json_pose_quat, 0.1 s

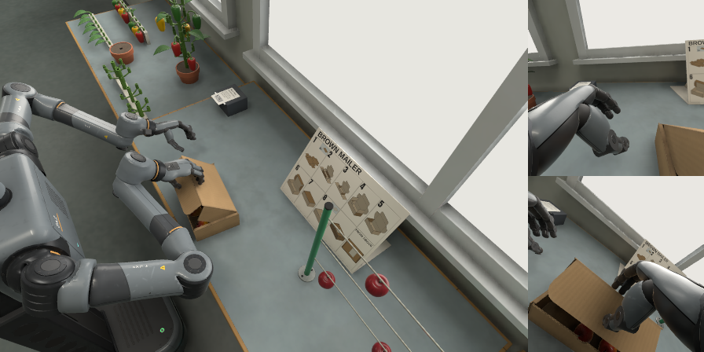R 479 37 988, 18 -1 -98, 98 -6 18, 49, tips 16 13 123, 26 79 125, 6 79 125, -15 79 121. L 561 244 937, 35 -47 -81, -91 -38 -17, 47, tips 16 -15 123, 26 -79 125, 6 -79 125, -15 -79 121. Base. Camera 321 -650 1895, 34 50 -80, 84 -54 2
{"right": {"position": [0.479, 0.037, 0.988], "rotation": [0.066, 0.725, 0.683, 0.061], "gripper": 0.049, "thumb": [0.016, 0.013, 0.123], "index": [0.026, 0.079, 0.125], "middle": [0.006, 0.079, 0.125], "ring": [-0.015, 0.079, 0.121]}, "left": {"position": [0.561, 0.244, 0.937], "rotation": [0.098, 0.779, -0.546, 0.294], "gripper": 0.047, "thumb": [0.016, -0.015, 0.123], "index": [0.026, -0.079, 0.125], "middle": [0.006, -0.079, 0.125], "ring": [-0.015, -0.079, 0.121]}, "base": [0.000, 0.000, 0.000]}

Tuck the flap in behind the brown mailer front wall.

{"right": {"position": [0.479, 0.041, 0.976], "rotation": [0.109, 0.742, 0.655, 0.093], "gripper": 0.048, "thumb": [0.017, 0.015, 0.124]}, "left": {"rotation": [0.099, 0.779, -0.546, 0.294], "index": [0.027, -0.078, 0.125], "middle": [0.006, -0.078, 0.125]}}
